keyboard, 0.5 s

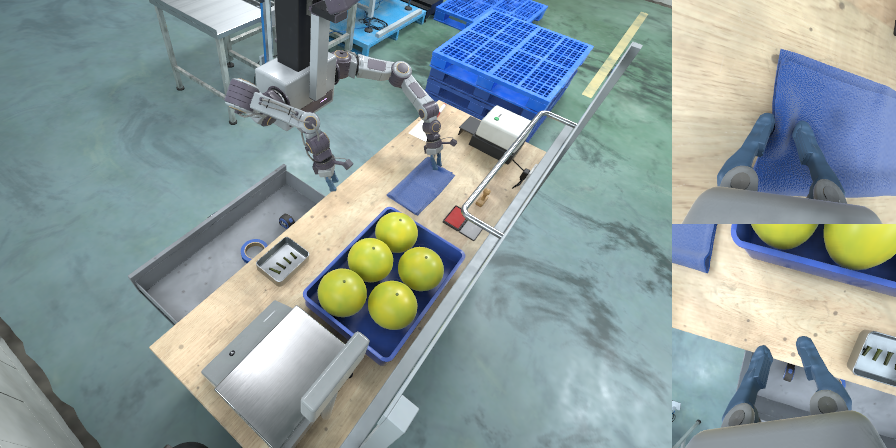R 62 952 925, 34 94 -6, -15 0 -99, 28. L 543 1149 1262, 31 85 -43, -64 -14 -75, 22. Base. Camera 2069, 6 79 62, 100 -7 0

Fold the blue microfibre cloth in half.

L> a4 f2 s4 x12
